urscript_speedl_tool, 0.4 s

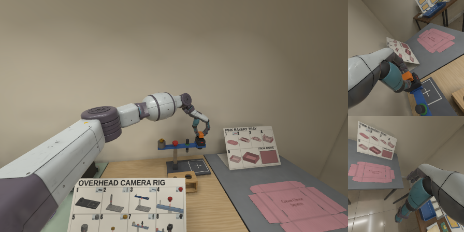R 754 204 98, 0 100 0, 41 0 91, 119, tips 21 -13 152, 30 130 154, 6 130 155. L 179 345 720, 3 100 4, -99 4 -11, 22, tips 22 -38 152, 30 -80 154, 5 -81 154. Base. Head 25 17. Camera 1449, 0 30 95, 100 0 0

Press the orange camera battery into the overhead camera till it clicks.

speedl(in_tool([0.000, 0.000, 0.000, 0.00, 0.00, 0.00]), a=5) # right
rq_move(0) # right
set_thumb([0.000, 0.000, 0.000]) # right
set_index([0.000, 0.000, 0.000]) # right
set_middle([0.000, 0.000, 0.000]) # right
speedl(in_tool([-0.012, -0.004, 0.021, -0.01, -0.04, 0.00]), a=5) # left
rq_move(238) # left
set_thumb([0.000, 0.000, 0.000]) # left
set_index([0.000, 0.000, 0.000]) # left
set_middle([0.000, 0.000, 0.000]) # left
set_base([0.000, 0.000, 0.000])
set_head([0.00, 0.00])
